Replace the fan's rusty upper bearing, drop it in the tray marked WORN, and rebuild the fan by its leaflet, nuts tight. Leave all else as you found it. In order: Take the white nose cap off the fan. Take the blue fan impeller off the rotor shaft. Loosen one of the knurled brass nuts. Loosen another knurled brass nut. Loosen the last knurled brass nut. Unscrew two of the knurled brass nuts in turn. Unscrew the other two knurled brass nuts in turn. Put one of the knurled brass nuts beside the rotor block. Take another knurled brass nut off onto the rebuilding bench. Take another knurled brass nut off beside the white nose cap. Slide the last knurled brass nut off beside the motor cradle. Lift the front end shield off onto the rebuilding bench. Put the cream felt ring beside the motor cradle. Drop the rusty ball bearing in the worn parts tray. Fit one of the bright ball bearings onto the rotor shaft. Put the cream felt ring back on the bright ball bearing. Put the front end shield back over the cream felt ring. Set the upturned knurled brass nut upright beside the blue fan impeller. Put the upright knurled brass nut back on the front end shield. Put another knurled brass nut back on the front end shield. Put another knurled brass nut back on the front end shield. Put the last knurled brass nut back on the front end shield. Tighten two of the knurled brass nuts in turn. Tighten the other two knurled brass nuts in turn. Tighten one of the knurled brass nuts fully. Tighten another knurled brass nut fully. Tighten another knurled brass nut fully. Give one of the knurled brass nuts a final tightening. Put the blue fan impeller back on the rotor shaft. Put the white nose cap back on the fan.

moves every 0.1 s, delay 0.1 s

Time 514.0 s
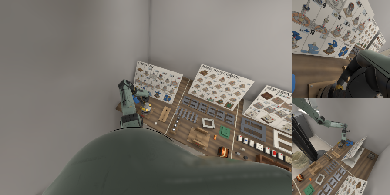C558 R495725380512596475594497533005t520539648i521570649m508554576r487552568e480647299 E483557

R501501496t497500500i500499500
Rt496499500i500500499
Rt496499500i500500499
Rt497499499
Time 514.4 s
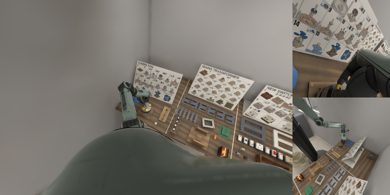C558 R495725380515596477590497543007t521537649i521573650m508554576r487552568e481650294 E483557

Rt497498500i499501500
Rt497495499i499504500m500499502r500499502
Rt497495500i499506500m500501505r500498506
Rt497495500i499507500m500500506
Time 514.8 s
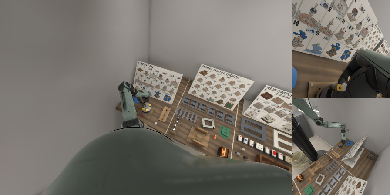C558 R495725379514596477590497543010t521536648i521575649m508554576r487552568e481650294 E483557

R500501500500499500500i499503501m500497507r500499507
R500500500500490500500t500497501i500500501m499498507r500499506
R499500499500478500500m499499506r500498505
R499499498500471500500t501499501r500499503
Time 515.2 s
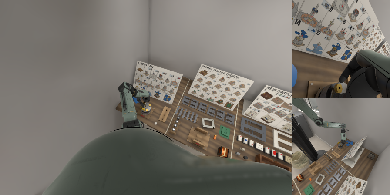C558 R495725379516596477588497548016t518532648i520581650m508552584r487550576e481651292 E483557

R499500498500469500500t501500501m500500503
R499501499501469500500t501501501m500500502r500500501
R499502499501469500500t501501500i500498500
R500502499501478500500t501505500i500495500
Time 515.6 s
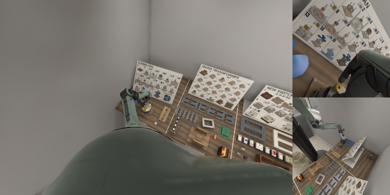C558 R495725379524596486558497581016t519531649i521580650m508552589r487549579e486659277 E483557

Rt501507500i501494500
Rt500503500i500494500
Rt500500499i501494500
Rt501508498i501494498
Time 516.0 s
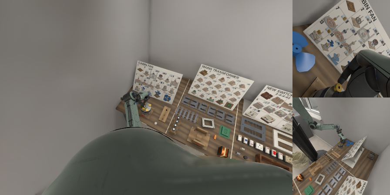C558 R494725379526596491541497591011t519534650i521575651m508552589r487548580e488661271 E483557

Rt501510498i501493498m500500498r500500498
Rt501511498m500500497r500500497
Rt501508498i501494498
Rt501509498i501492497m500500497r500501498
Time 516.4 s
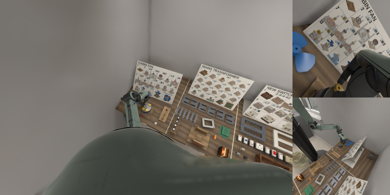C558 R495725379526596491541497591007t519536649i521573650m508552588r487548578e488661271 E483557

R500502500t501509498i501490497r500501498
R500502501500508500500t501510498m500500498
R500502501500519500500t502511498i502489497m500500498r500500498
R500502502500526499500t503512497i502488496
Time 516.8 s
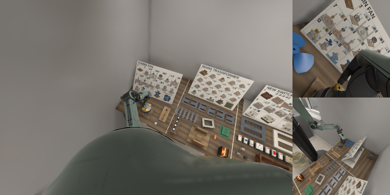C558 R494725379525596489549497587006t517537648i521572650m508552585r487549575e487661272 E483557

R501502502500528499500t504513497i502487496m500500498
R500501501500528500500t506515496i502486495r500500499
R500501501500528500500t508516496
R501501502500528500500t509517495i502485495m500500499r500500499
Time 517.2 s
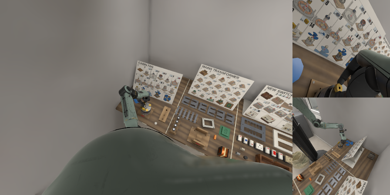C558 R495725379519596480580497560006t514537648i522572650m508553583r487549574e483656285 E483557

R501501502499527500500
R500501501499519500500t510519495i502484495m500500498r500501499
Rt511520494i502483494r500501499
R500500499500502500500t512521494r500501498
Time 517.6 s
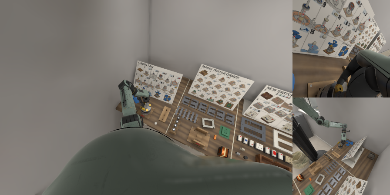C558 R495725379512596475595497532006t514537648i522571650m508553581r487550573e480647299 E483557

Rt512523493i503482493
R499501500
R499501500499508500500t512525492i503480493m500501499
R500501500499517500500t513526491i503480492m500501498r500500499
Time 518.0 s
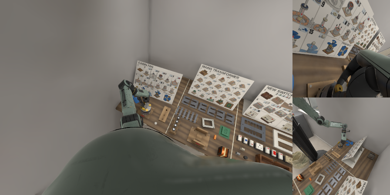C558 R495725380512596475595496530006t514537648i522571649m508553581r487550571e480646300 E483557

R500501500499515500500t513527491i503479492
R501501498500507500500i504477491
Rt507527491m500500499r500500499
Rt500524491i505475490
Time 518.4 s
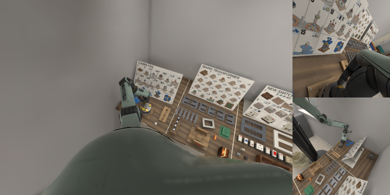C558 R495725380508596474599496514000t528547646i522566648m508554579r487550570e479640307 E483557

Rt495513494m500500499r500501499
Rt493514494i503481491m500500499
Rt492516493i500479489m500500499r500501499
Rt489488505i495507502m500499512r500497511
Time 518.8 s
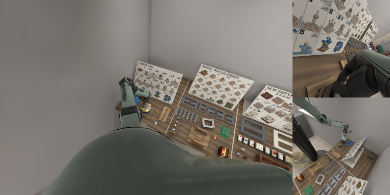C558 R495725380507596474599496514000t530554644i525562648m508554578r487551569e479640307 E483557

Rt489491505i497503503
Rt490493505i497504503r500498509
Ri498506501
Rt492499501i499506500
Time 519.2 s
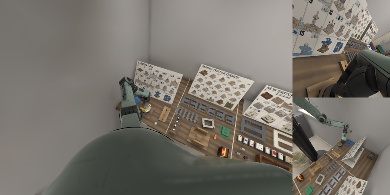C558 R495724380507596474599496514000t527551647i522564650m508552590r487548580e479640308 E483557

R500504496t493502499i501493498m500500499r500500499
R501503497t494510495i503481494m500500496r500500497
R501502499t494504498i502486497r500500496
R501502500t493501499i501493498m500500496
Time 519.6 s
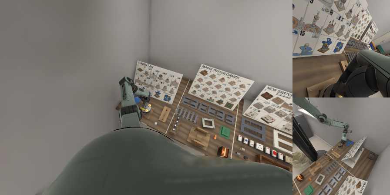C558 R495725381507596474599496514000t527553647i522563650m508553587r487548578e479639308 E483557

R501502502499500501500t493503499i501493498m500500497r500501498
R501501502t494504499i502491497r500501498
R501499502t494506498i502489496
R501495501t494507497i502488495m500500499
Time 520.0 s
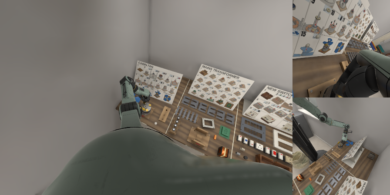C558 R496725382507596473599497513000t526551648i522565650m508553584r487549575e479636311 E483557

R500492501t495509497i502487495r500500499
R500491500500497500500t495510496i502486495m500500499
R499492499500493500500
R499496497500486500500t495505498i502492497m500500501r500500501
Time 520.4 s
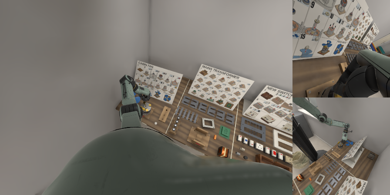C558 R496722382507596473599497517000t526551648i522564650m508553583r487549574e479638310 E483557

R498498495500480500500t494499500i500499499m500500505r500499504
R498499493500476499500t494493501i499505500m500500506r500499506
R497499493501473500500t494492501i499505500m500500505
R498500494501476500500t497494501
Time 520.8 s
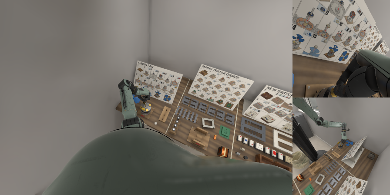C558 R495721380516596477588497547000t521547648i522566650m508553588r487548578e481649296 E483557

R499500495500481500500t499494500i499506500
R499500497500488500500t500492500i499508500
Rt500491500i499509500
hold
